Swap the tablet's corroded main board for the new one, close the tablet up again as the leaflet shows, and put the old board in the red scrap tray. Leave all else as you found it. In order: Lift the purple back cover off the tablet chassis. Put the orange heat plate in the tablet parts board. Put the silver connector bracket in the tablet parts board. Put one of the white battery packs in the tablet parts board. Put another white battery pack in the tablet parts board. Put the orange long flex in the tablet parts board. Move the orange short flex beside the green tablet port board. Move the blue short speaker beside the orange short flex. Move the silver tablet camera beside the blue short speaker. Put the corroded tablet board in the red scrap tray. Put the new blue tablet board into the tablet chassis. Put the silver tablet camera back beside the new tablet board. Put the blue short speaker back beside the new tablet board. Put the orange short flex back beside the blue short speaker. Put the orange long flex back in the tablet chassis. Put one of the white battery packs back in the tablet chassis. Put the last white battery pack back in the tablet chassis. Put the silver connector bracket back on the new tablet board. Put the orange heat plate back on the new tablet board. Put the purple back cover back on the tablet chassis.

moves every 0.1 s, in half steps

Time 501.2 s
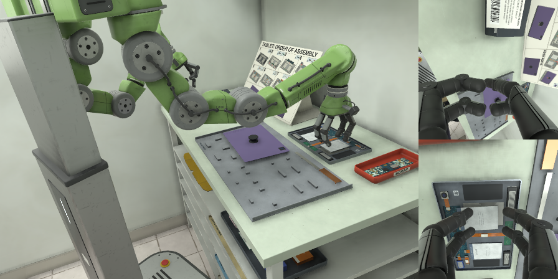C527 R587623472499600499405499468050t519467647i518533647m482533647r482467647e516578452 L473590561549587499586452518000t500500647i518489608m482489608r482511609e404588521

R505500507t500486500i500514500m500514500r500486500
R508502510501498497500
R509504512501496497500
R509504512
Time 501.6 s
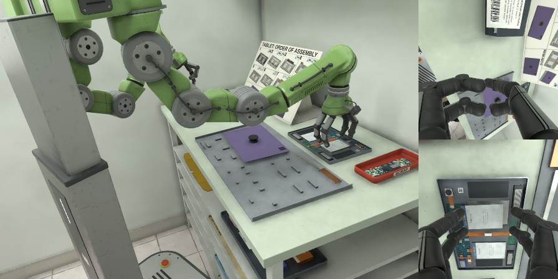C527 R589624474500600500406500467073t519455647i518544647m482545647r482455647e517578452 L472590561549587499586452518000t500500647i518489608m482489608r482511609e404588521

R509508512
R508510510499498498500
R505512507
R501512504
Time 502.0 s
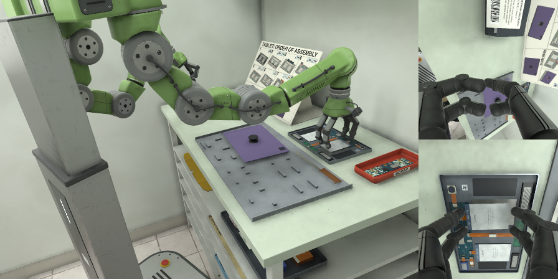C527 R591626476500600499406500466074t519455647i518545647m482545647r482455647e519577454 L472590561549587499586452518000t500500647i518489608m482489608r482511609e404588521

R499510503
R496510501
R498506501
R497504499
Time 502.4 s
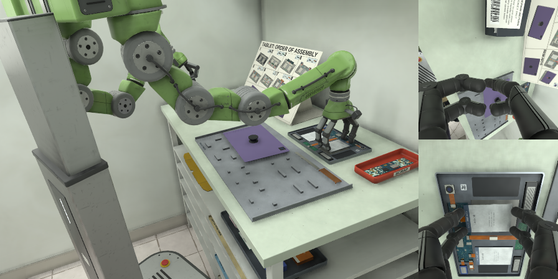C527 R591628477500600500406500466074t519455647i518545647m482545647r482455647e519578454 L472590561549587499586452518000t500500647i518489608m482489608r482511609e404588521

hold
hold
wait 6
R496500499
hold
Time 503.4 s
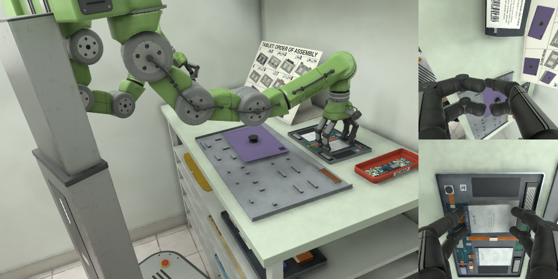C527 R591629477500600500406500466074t519455647i518545647m482545647r482455647e519579454 L472590561549587499586452518000t500500647i518489608m482489608r482511609e404588521

R497500499
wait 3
Rt500505500i500495500m500495500r500505500
Rt500511500i500489500m500489500r500511500
Rt500512500i500488500m500488500r500512500
Rt500511500i500489500m500488500r500512500
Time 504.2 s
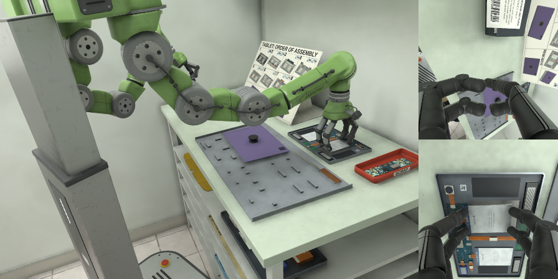C527 R591629476500600500406500466063t519461647i518541647m482541647r482459647e519579454 L472589561549587499586452518000t500500647i518489608m482489608r482511609e404588521

Rt500505499i500490499m500490499r500510499
Rt500513497i500479496m500479496r500521496
Rt500519495i500470493m500470493r500530493
hold
hold
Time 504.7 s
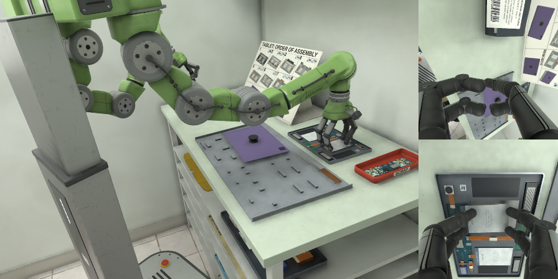C527 R591629476500600500406500466041t518478643i518535647m482535647r482454647e519579454 L472589561549587499586452518000t500500647i518489608m482489608r482511609e404588521

Rt500502500
R498498501m500477494
Ri500478494
hold
R497498499
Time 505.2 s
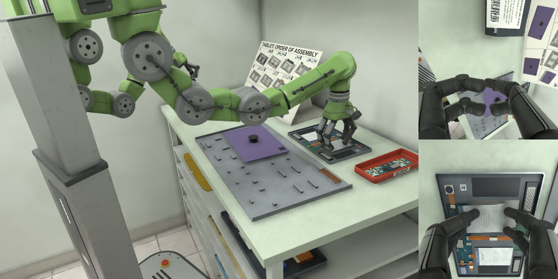C527 R591629477500600500406500466037t518480643i518533647m482533647r482452647e519579454 L472589561549587499586452518000t500500647i518489608m482489608r482511609e404588521

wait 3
R497498499
R494498496
R492500495500502500500
R492500495
R489498493500502500500
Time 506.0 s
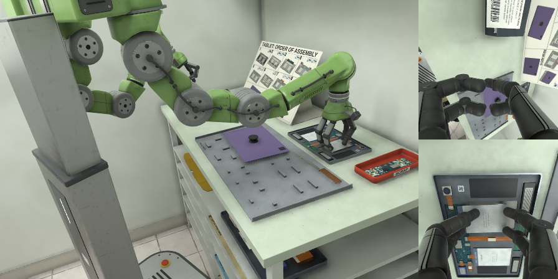C527 R590629476500600500406500467036t518480643i518532646m482532647r482451647e518580453 L472589561549587499586452518000t500500647i518489608m482489608r482511609e404588521

R489498493500502500500
R489498493500502500500
R489498493500502500500r500538492
R489498493500502500500
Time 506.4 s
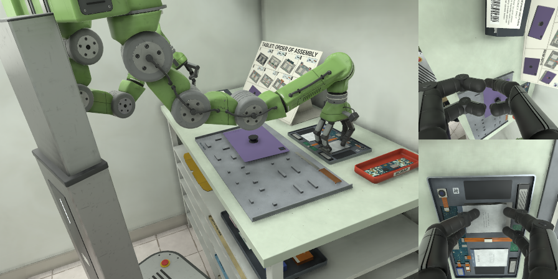C527 R588629475501600500405501468036t518480643i518532646m482532647r482451647e516581452 L472590561549587499586452518000t500500647i518489608m482489608r482511609e404588521

R490498495
R492498495498502501500
R492498496
R495498498500502500500
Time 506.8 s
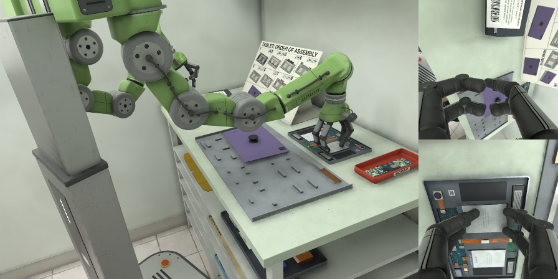C527 R587629474500600499405500469035t518480643i518532646m482532646r482450647e515582452 L472590561549587499586452518000t500500647i518489608m482489608r482511609e404588521

R496498499
hold
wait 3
R496500499
hold
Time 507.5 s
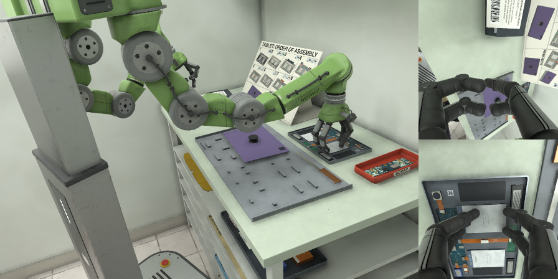C527 R587629473500600500405500470035t518480643i518531646m482532646r482450647e514582452 L472590561549587499586452518000t500500647i518489608m482489608r482511609e404588521

R495500498
hold
Rm500480494
R496500499
hold
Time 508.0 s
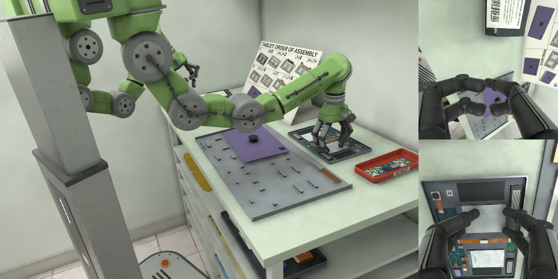C527 R586629473501600500405501470035t518480643i518531646m482531646r482450647e514582452 L472590561549587499586452518000t500500647i518489608m482489608r482511609e404588521

hold
hold
hold
hold
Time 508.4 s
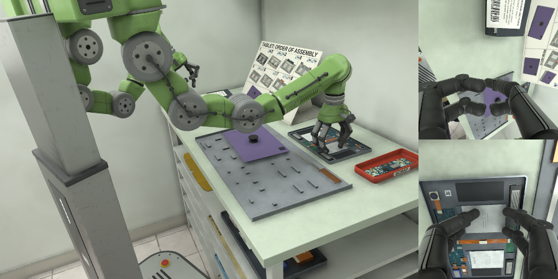C527 R586629473500600500405500470035t518480643i518531646m482531646r482450647e514583452 L472590561549587499586452518000t500500647i518489608m482489608r482511609e404588521

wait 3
R497498499
R497500499
hold
R497500499
hold
R497502499
hold
R497504499
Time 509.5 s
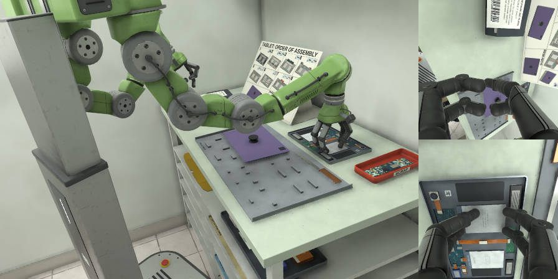C527 R586629473501600500405501470035t518480643i518531646m482531646r482450647e514583451 L472589561549587499586452518000t500500647i518489608m482489608r482511609e404588521

R499504498
hold
R499506498
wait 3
Rt500495501i500488497m500487497r500532496
Rt500491502i500493498m500493498r500526497
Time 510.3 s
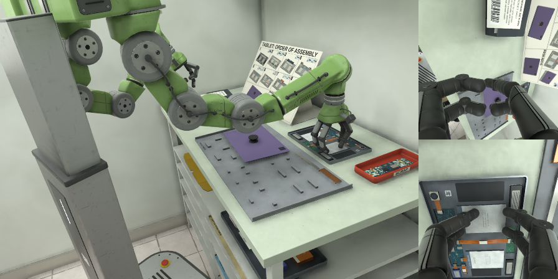C527 R586629473501600500405501470038t518477644i518531646m482532646r482450647e514583451 L472590561549587499586452518000t500500647i518489608m482489608r482511609e404588521

Rt500489502i500497499m500497499r500522498
R497504499t500491502i500499500m500499500r500519499
Rt500493501i500501500m500501500r500516499
R495502498t500495501i500502500m500502500r500513499
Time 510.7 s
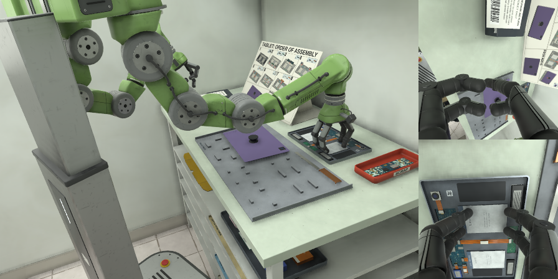C527 R587629473501600500405501470050t519468646i518534646m482534646r482452647e514583452 L473590561549587499586452518000t500500647i518489608m482489608r482511609e404588521

Rt500495501i500503500m500502500r500512500
Rt500496501i500502500m500502500r500510500
Rt500496500i500502500
Rt500496500i500502500m500502500r500508499
Ri500502500
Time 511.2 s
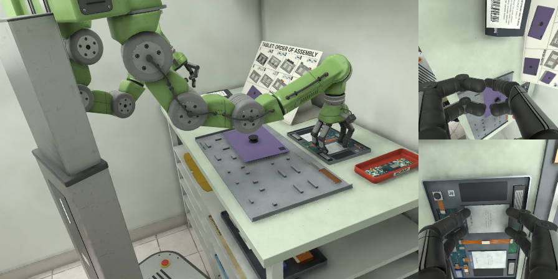C527 R586629473501600500405501470057t519464646i518537646m482537646r482455647e514583451 L472590561549587499586452518000t500500647i518489608m482489608r482511609e404588521

Rr500507500
Rm500501500
R496500499t500497501i500502501m500502501r500506500
Ri500503501m500503501r500505500
R496498499t500496500m500503500r500504500
Rt500496500i500502500m500503500
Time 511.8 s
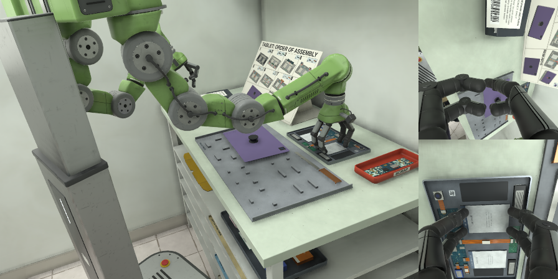C527 R586629473501600500405500470063t519461646i518540647m482540647r482455647e514583452 L472590561549587499586452518000t500500647i518489608m482489608r482511609e404588521

R496496499r500505500
R497494499r500506500
R497490499r500506500
R498488501r500506499
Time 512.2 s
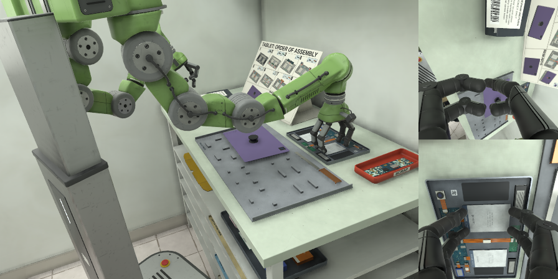C527 R586628473500600500405500470066t519459646i518541647m482541647r482460647e514582452 L472589561549587499586452518000t500500647i518489608m482489608r482511609e404588521

R498486501r500502500
R498486501r500499500
hold
hold
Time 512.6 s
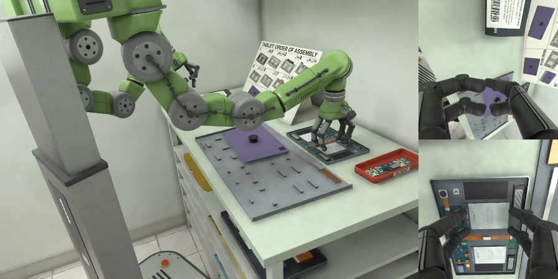C527 R586626473500600500405500470066t519459646i518541647m482541647r482460647e514581452 L472590561549587499586452518000t500500647i518489608m482489608r482511609e404588521

R497496499r500499500
hold
R495496498e503508501
R485492495
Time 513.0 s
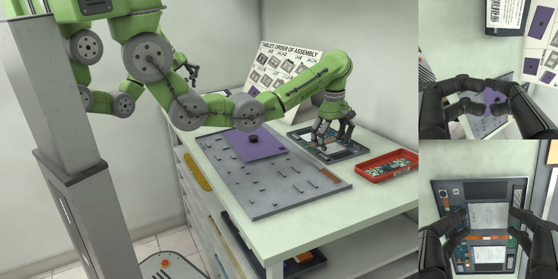C527 R586626473500600500405500470066t519459646i518541647m482541647r482460647e514582452 L472590561549587499586452518000t500500647i518489608m482489608r482511609e404588521

R472486487500498500500
R455482476
R443484465500498500500
R439490460500498500500
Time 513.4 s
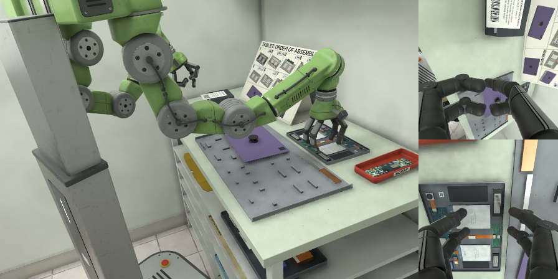C527 R577623468502600500405501469066t519459646i518541647m482541647r482459647e507585449 L472589561549587499586452518000t500500647i518489608m482489608r482511609e404588521

R440494462
R449498470499498503500
R460500478
R477502489
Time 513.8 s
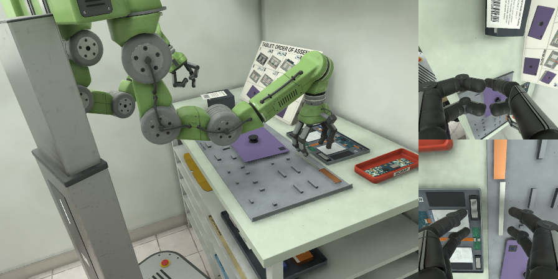C527 R567623462501600500405501467066t519459646i518541647m482541647r482459647e498587445 L472589561549587499586452518000t500500647i518489608m482489608r482511609e404588521

hold
hold
hold
hold
Rt500495502i500505501m500505501r500495501
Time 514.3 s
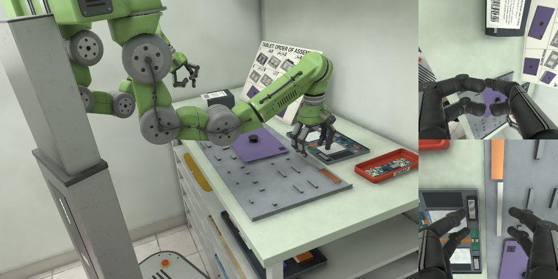C527 R567623462500600500405500467066t519459646i518541647m482541647r482459647e497587444 L472590561549587499586452518000t500500647i518489608m482489608r482511609e404588521

Rt500485503i500516502m500515502r500484502
Rt500475501i500526501m500526501r500474501
Rt500477499i500527499m500527499r500472499
Rt500482498i500519498m500519498
